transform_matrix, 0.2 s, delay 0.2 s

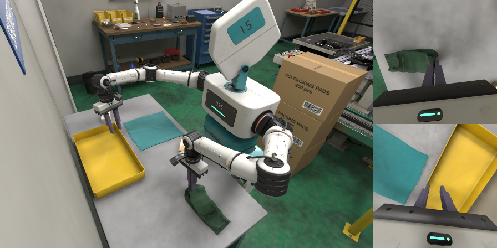R 549 -302 942, -5 13 -99, 93 37 0, 34. L 360 140 867, -1 10 -100, 16 -98 -10, 4. Base. Camera 702 558 1636, -44 -65 -62, -85 53 6
right matrix: -0.365 0.930 -0.052 0.549 0.920 0.368 0.131 -0.302 0.141 0.000 -0.990 0.942; gripper: 0.034
left matrix: 0.986 0.164 -0.011 0.360 0.164 -0.982 0.095 0.140 0.005 -0.096 -0.995 0.867; gripper: 0.004
base: 0.000 0.000 0.000

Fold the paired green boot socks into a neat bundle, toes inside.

right matrix: -0.365 0.930 -0.052 0.548 0.921 0.368 0.131 -0.302 0.140 0.000 -0.990 0.943
left matrix: 0.986 0.164 -0.013 0.351 0.164 -0.984 0.071 0.196 -0.001 -0.073 -0.997 0.913; gripper: 0.001
